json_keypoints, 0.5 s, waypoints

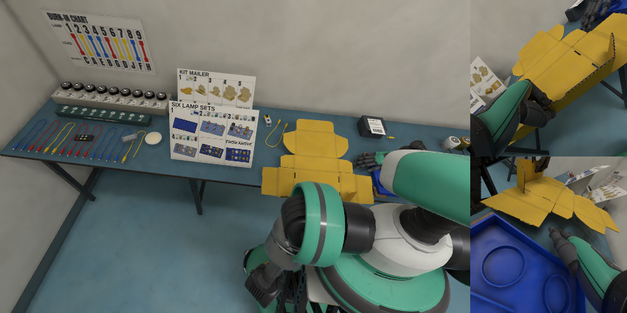R 526 -303 800, 0 4 -100, -3 100 4, 30, tips 55 104 74, 27 143 97, 5 153 102, -18 145 97, -40 123 85. L 296 46 835, 18 0 -98, -98 3 -18, 0, tips 16 -37 124, 22 -50 125, 4 -50 124, -12 -48 121, -27 -48 109. Base. Camera -171 385 1746, 58 4 -82, 13 -99 5
{"right": {"points": [526.1, -308.0, 919.8, 526.6, -328.1, 798.9, 525.2, -278.5, 800.9], "thumb": [55.2, 103.7, 74.2], "index": [26.7, 143.4, 97.2], "middle": [4.7, 153.3, 102.0], "ring": [-17.7, 144.8, 97.0], "little": [-40.1, 123.1, 85.2]}, "left": {"points": [274.2, 45.8, 953.6, 285.7, 46.0, 833.7, 305.4, 45.5, 837.3], "thumb": [15.6, -37.4, 124.2], "index": [21.7, -49.6, 125.5], "middle": [3.7, -49.6, 123.8], "ring": [-11.7, -47.6, 121.4], "little": [-27.5, -48.0, 108.8]}, "base": [0.0, 0.0, 0.000]}

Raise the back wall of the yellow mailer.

{"right": {"points": [529.9, -271.4, 908.1, 531.2, -287.5, 786.6, 527.6, -237.9, 790.2], "thumb": [55.9, 103.7, 74.1], "index": [26.6, 142.8, 97.8], "ring": [-17.3, 144.9, 97.5], "little": [-39.5, 123.0, 85.3]}, "left": {"points": [274.9, 45.4, 951.5, 285.9, 45.9, 831.6, 305.6, 45.4, 835.1], "thumb": [17.8, -71.4, 107.1], "index": [18.4, -29.2, 115.6], "middle": [4.1, -46.3, 122.1], "ring": [-11.4, -42.1, 119.4], "little": [-27.4, -47.9, 108.7]}, "base": [-0.1, 0.0, 0.000]}
